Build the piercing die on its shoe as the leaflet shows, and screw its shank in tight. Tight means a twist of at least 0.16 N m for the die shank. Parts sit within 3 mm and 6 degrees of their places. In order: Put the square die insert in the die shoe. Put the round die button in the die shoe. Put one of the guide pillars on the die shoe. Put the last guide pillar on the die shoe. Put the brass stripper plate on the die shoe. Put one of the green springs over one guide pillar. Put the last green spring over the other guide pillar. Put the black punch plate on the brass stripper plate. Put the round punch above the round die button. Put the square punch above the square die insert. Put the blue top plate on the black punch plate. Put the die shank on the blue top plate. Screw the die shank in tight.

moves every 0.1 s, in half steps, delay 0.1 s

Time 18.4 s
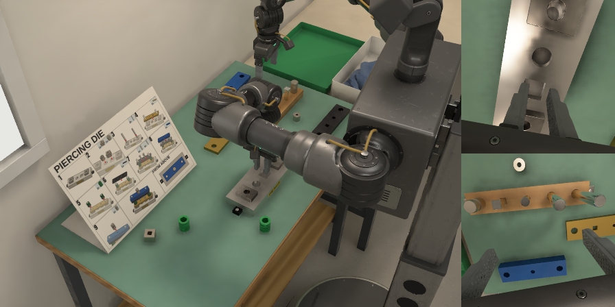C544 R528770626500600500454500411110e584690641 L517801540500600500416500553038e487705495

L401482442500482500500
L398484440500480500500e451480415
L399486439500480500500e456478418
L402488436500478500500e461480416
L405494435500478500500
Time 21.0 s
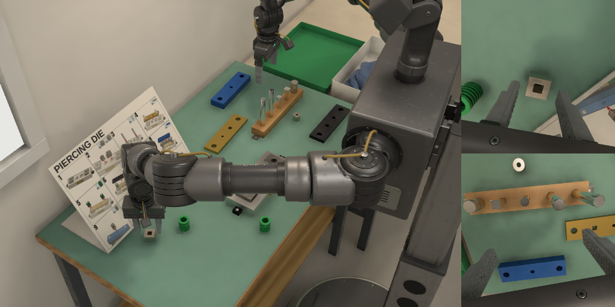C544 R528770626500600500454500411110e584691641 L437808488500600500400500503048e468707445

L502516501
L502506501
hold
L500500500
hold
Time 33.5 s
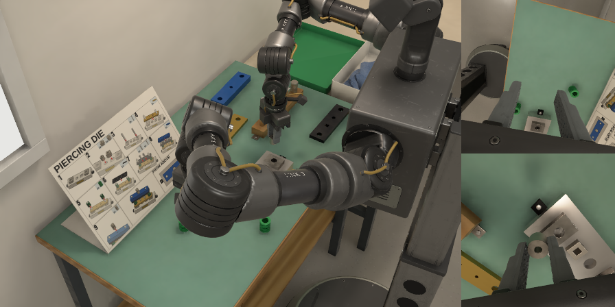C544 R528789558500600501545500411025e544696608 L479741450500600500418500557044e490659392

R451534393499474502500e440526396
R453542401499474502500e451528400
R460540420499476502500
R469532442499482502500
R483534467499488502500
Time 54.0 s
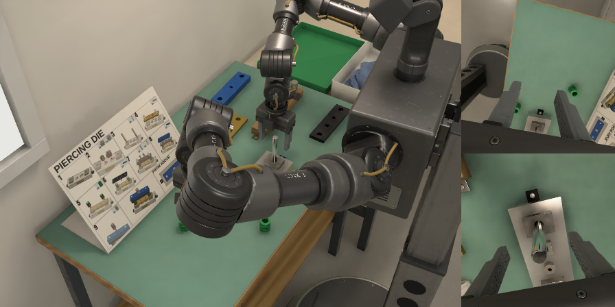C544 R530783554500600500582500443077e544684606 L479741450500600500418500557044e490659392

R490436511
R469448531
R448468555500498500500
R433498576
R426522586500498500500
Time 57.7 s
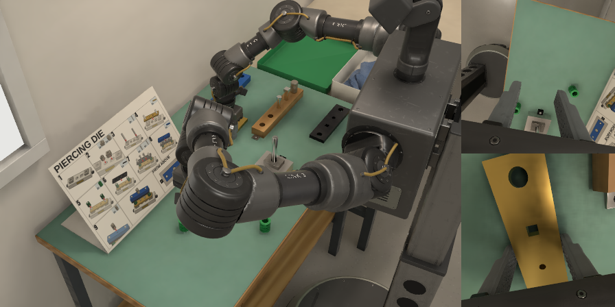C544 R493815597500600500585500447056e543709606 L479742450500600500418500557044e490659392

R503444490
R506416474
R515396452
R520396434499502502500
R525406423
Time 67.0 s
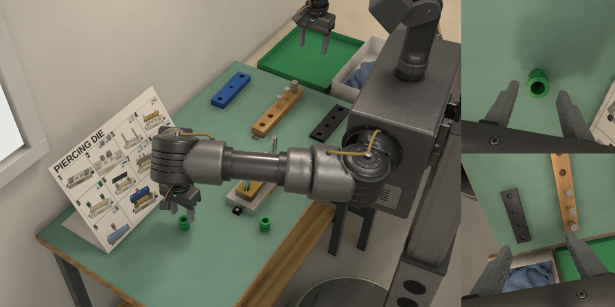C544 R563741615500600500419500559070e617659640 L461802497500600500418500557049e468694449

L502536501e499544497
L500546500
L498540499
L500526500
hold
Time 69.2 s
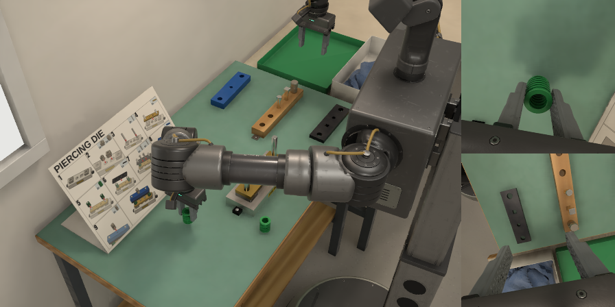C544 R563741615500600500419500559070e617659640 L468799500500600500418500557031e468694449

R500500500 L581424545
L578426545
L574428544
L574428544
L577428543
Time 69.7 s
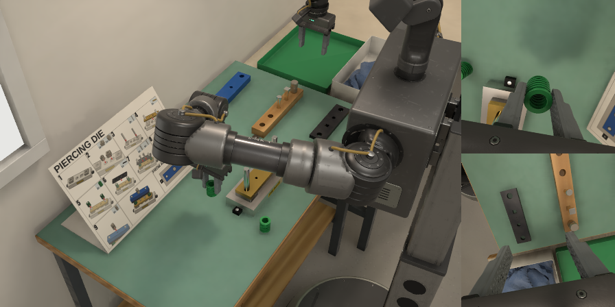C544 R563741615500600500419500559070e617658641 L486781510500600500418500557031e471682459

L581428545
L581436545e531450558
L577450543e533458559
L560478532
L541502520
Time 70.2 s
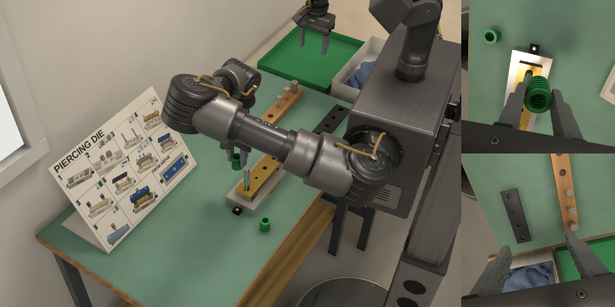C544 R563741615500600500419500559070e617659640 L505767520500600500418500557031e478673472

L519526507
L505534498
L499524497
hold
L502500501
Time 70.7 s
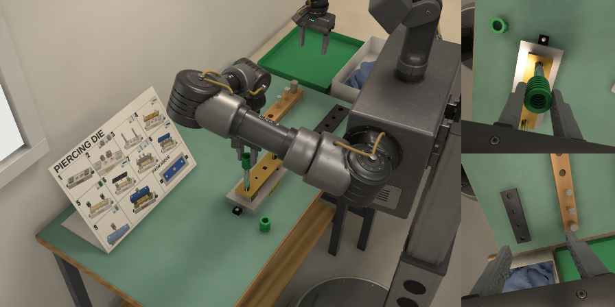C544 R563741615500600500419500559070e617659640 L508772522500600500418500557031e478677475

hold
hold
hold
L497502496
L497506496
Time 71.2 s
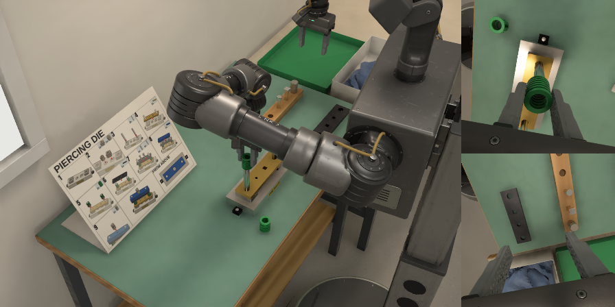C544 R563741615500600500419500559070e617659640 L508772522500600500418500557031e478677475

L497510496
L498512499
L499514502
L499512502
L500508500
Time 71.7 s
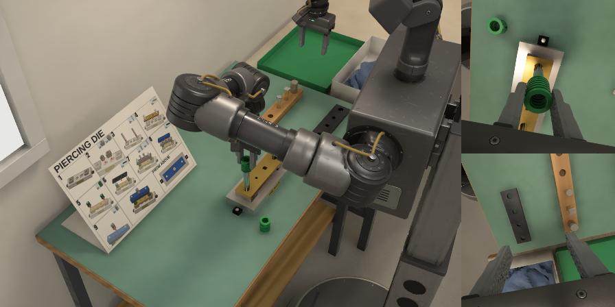C544 R563741615500600500419500559070e617659640 L508775521500600500418500557031e478679476

hold
hold
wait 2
L500518500
L500538500
L500558500
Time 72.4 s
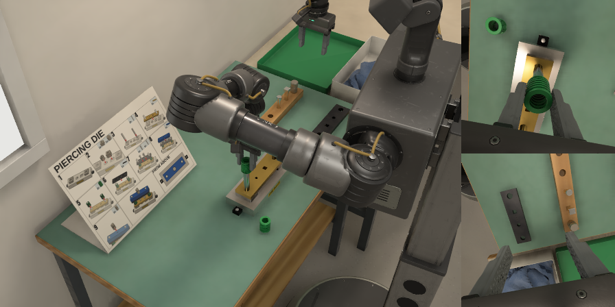C544 R563741615500600500419500559070e617659640 L508777521500600500418500557031e477683476

L502564501
L503572499e498552513
L504568500
L502552501
L500534500
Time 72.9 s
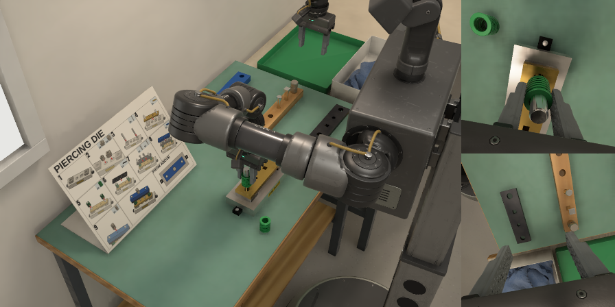C544 R563741615500600500419500559070e617659640 L508793522500600500418500557031e477694479

L500516500
hold
hold
L500500500500500500518
hold
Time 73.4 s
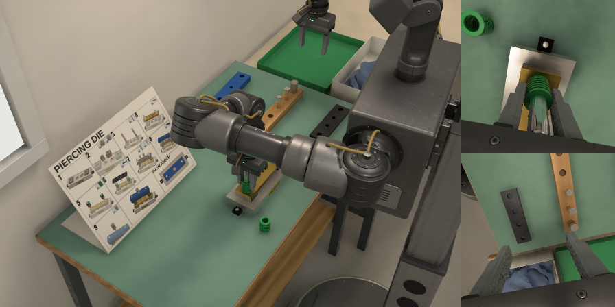C544 R563741615500600500419500559070e617659640 L508796521500600500418500557031e477696479

hold
hold
L500490500
L500472500
L497456496
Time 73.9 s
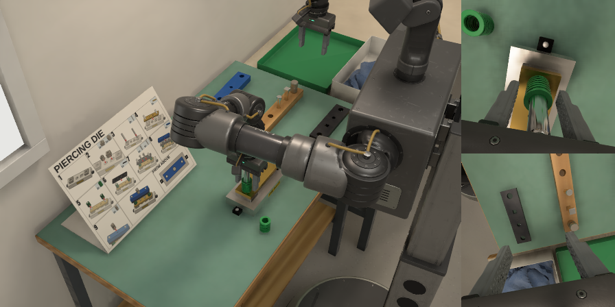C544 R563741615500600500419500559070e617659640 L508795522500600500418500557049e477695479

L493450487
L485460468
L474476445
L481494426e476488432
L503506419e480498441
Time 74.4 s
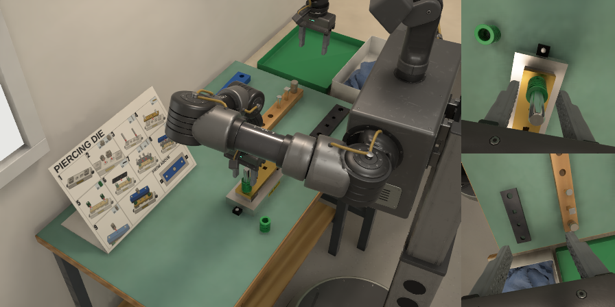C544 R563741616500600500419500559070e617659640 L505786515500600500418500557049e473688469

L536520422e487512467
L564534429
L575546443
L571556457
L553556470
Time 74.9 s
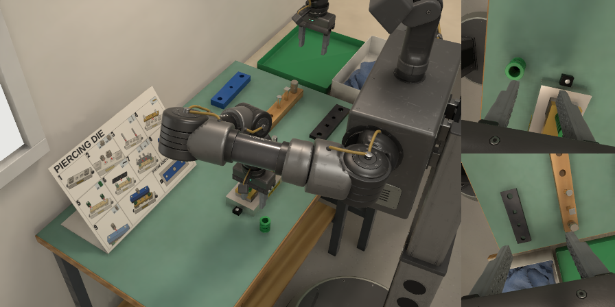C544 R563741615500600500419500559070e617659640 L515793498500600500418500557049e472697468

L530550484
L513534493
L504518497
hold
hold
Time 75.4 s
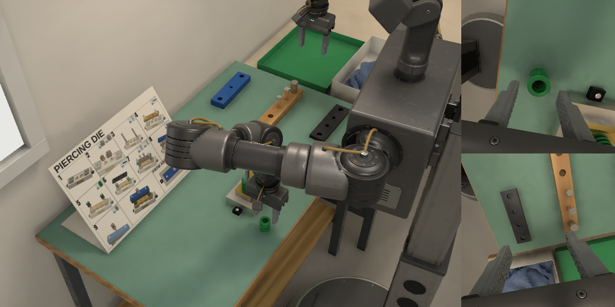C544 R563741615500600500419500559070e617659640 L521802495500600500418500557049e473705470

L498518499
L496534498
L497546496
L496540498
L498526499
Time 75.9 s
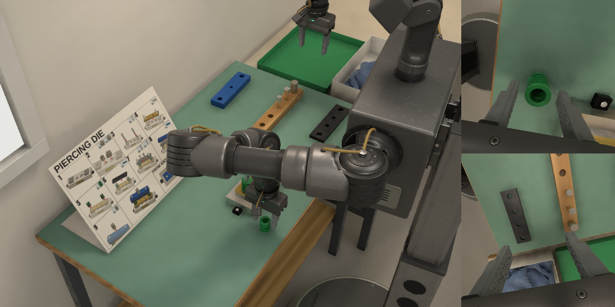C544 R563741615500600500419500559070e617659640 L520809495500600500418500557049e473711468

hold
hold
L500500500
hold
L500500500500500500471
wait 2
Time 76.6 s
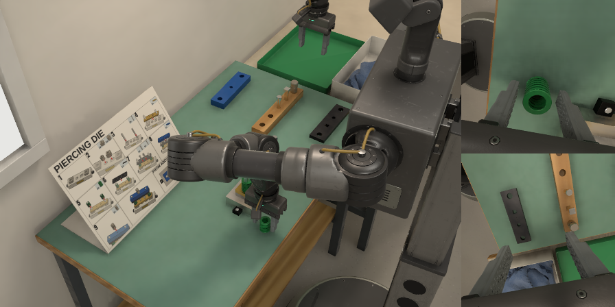C544 R563741615500600500419500559070e617659640 L520811495500600500418500557049e474713468

hold
hold
hold
L501490503
L500472504e500466513
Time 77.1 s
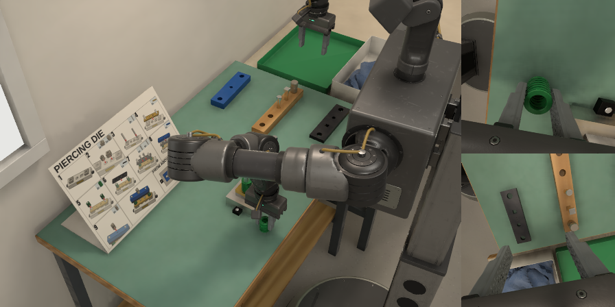C544 R563741615500600500419500559070e617659640 L520810495500600500418500557030e474712468

L505448521e504446529
L513426542e512426548
L520412563
L523406572
L522410578
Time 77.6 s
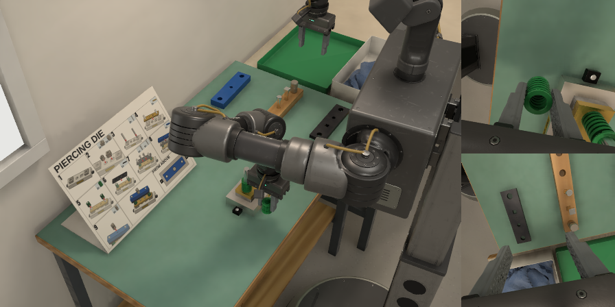C544 R563741615500600500419500559070e617659640 L523793505500600500418500557030e477696479

L516416584
L512422593
L510428601
L512436606
L516448611e551460559
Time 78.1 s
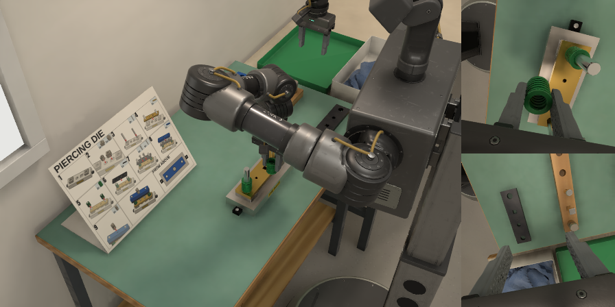C544 R563741615500600500419500559070e617659640 L527775527500600499418500557030e486680491

L517460614e557470564
L518470612e560480563
L516480597e555490556
L513490573
L505504543
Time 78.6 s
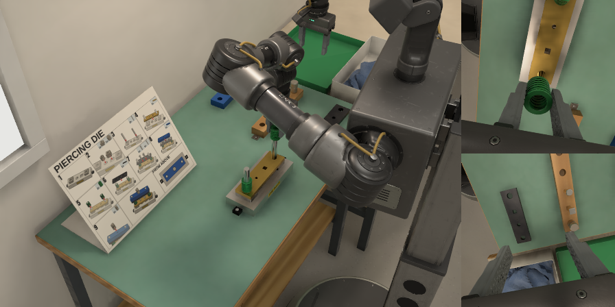C544 R563741616500600500419500559070e617659640 L531769552500600499418501557030e499676505

L500520518
L498526504
hold
hold
hold
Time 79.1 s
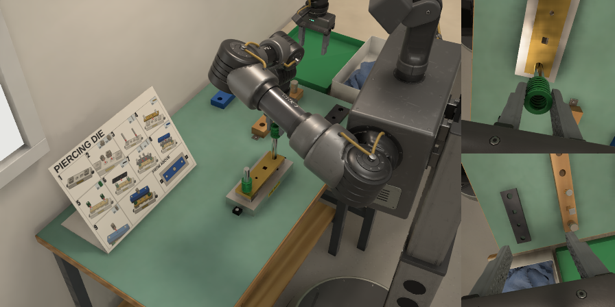C544 R563741615500600500419500559070e617659640 L531772554500600500418500557030e500679507

L501502498
L501506498
L501512498
L500514500
L500514500
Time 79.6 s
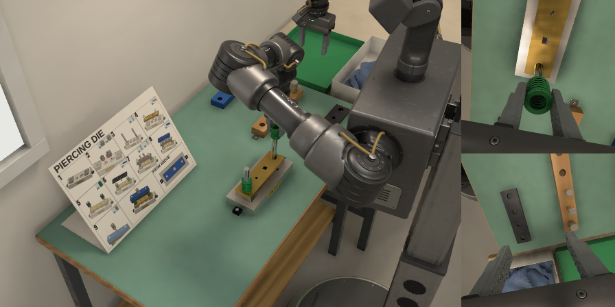C544 R563741615500600500419500559070e617659640 L531774554500600500418500557030e500680507

L500512500
hold
hold
hold
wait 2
L500518500
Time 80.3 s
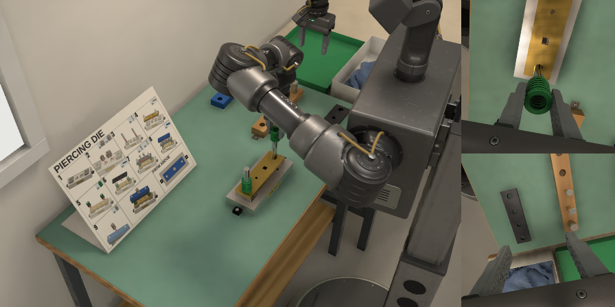C544 R563741615500600500419500559070e617659640 L531776554500600500418500557030e500682508

L501538498
L502560496
L503568495
L504572497
L504568497e504546509
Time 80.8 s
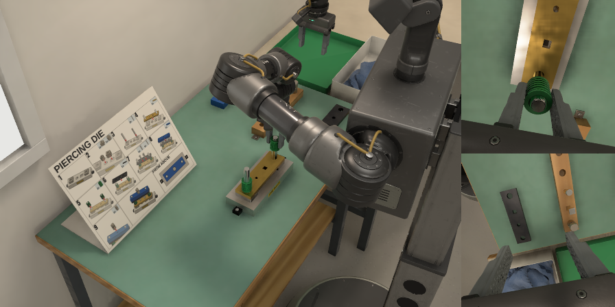C544 R563741615500600500419500559070e617659640 L531789554500600500418500557030e500692509

L503552499
L501532498
L503514499
L501506498
hold
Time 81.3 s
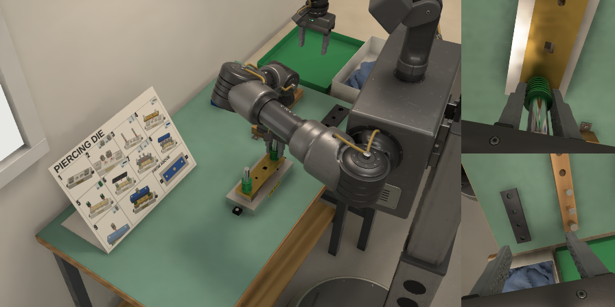C544 R563741615500600500419500559070e617659640 L531796554500600500418500557030e501696510

hold
hold
R500500500500498500508 L501504498500500500515
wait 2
L500500500
hold
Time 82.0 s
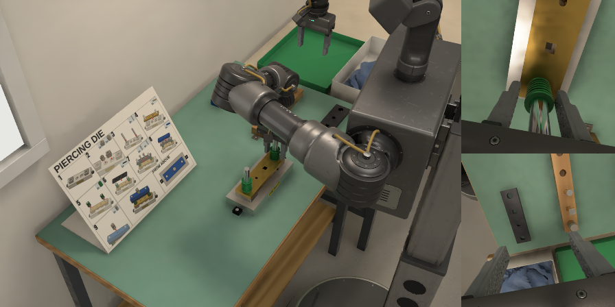C544 R563741615500600500419500558078e617659640 L531797554500600500418500557045e501697510

hold
R504510497 L500488500
R511528496 L500470500
R521558493 L496450496
R530586488 L492436485
R538608486e496558522 L480432463
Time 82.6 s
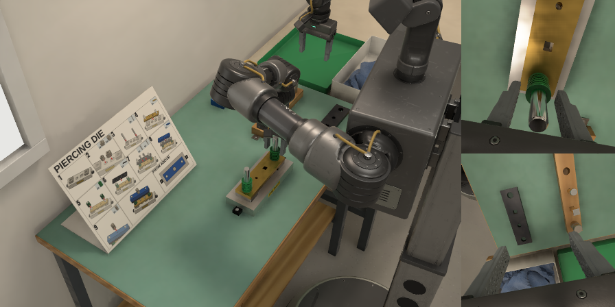C544 R566751614500600500419500558078e617665643 L531789553500600500418500557045e499691509

R541616485e494564521 L466434438
R542618483e492568521 L454438417
R542618478e494584521 L449442405
R544618479e495594520 L447446400e441448404
R542616483e503602517 L447454395e446454397
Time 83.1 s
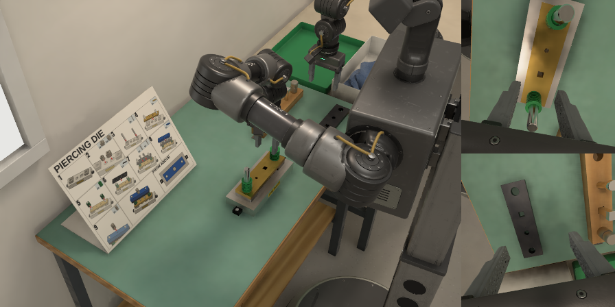C544 R576779610501600500419500558078e615683648 L520774534500600501418499557045e486679491

R539612488e510602512 L450458395e451458393
R540614491e521604506 L451458391e456462387
R533598492e521584502 L450456390e463460381
R521574495e513560500 L448458389e468464375
R508544497e507536499 L448458389e476466368
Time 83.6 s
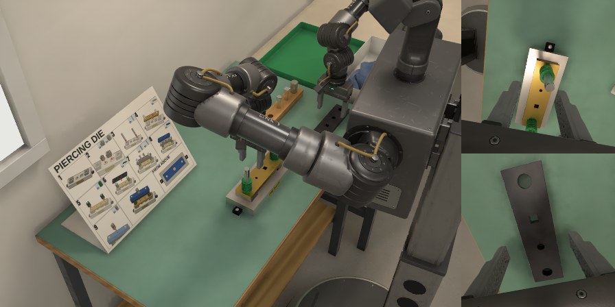C544 R584803608500600500419500558078e618704649 L508764510499600501418499557045e476669464

R501520498 L446458388e484470361
L447458391e494474359
L446456393e504478357
L447458395e519468362
L449458396e531464366
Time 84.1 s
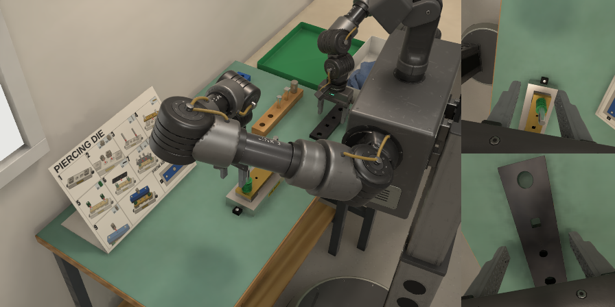C544 R584806608500600500419500558078e618706649 L495754484500600501418499557045e475663430

L449458396e536474368
L449460396e541490373
L449464396e549488384
L451466400e551492393
L460468415e542500416
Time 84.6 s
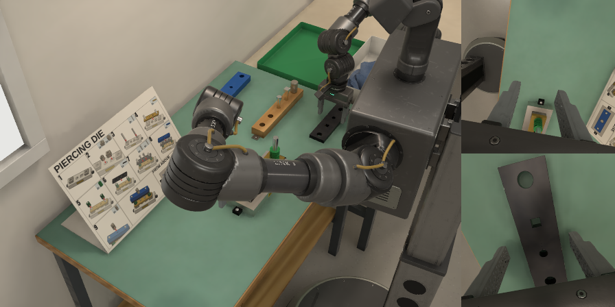C544 R584806608500600500419500558078e618706649 L483744460500600501418500557045e486658400

L471476437e529508441
L481486462
L490494484
hold
hold
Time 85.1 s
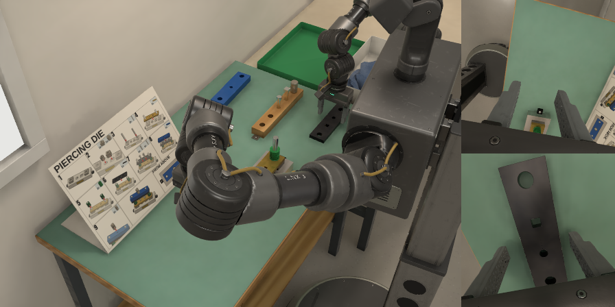C544 R584806608500600500419500558078e618706649 L479741451500600500418500557045e490660391

hold
R499518502
R498534504
R500544504
R500540504
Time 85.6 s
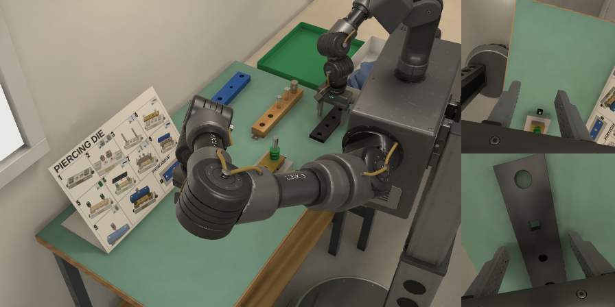C544 R584811608500600500419500558078e617709649 L479741451500600500418500557045e490660392

R501526503
hold
hold
L501500498
hold
